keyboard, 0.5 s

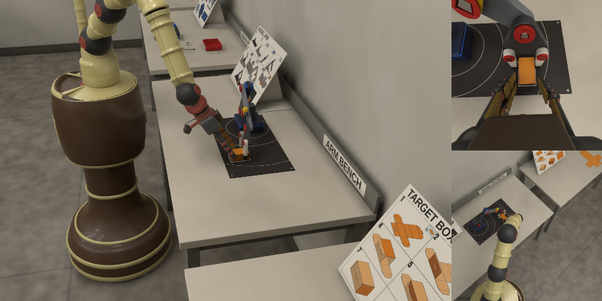R 16 857 1375, 51 86 10, 21 -1 -98, 52. Base. Camera 901, 0 53 85, 100 0 0

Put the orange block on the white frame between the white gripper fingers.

> a69 r60 s14 k2 z18
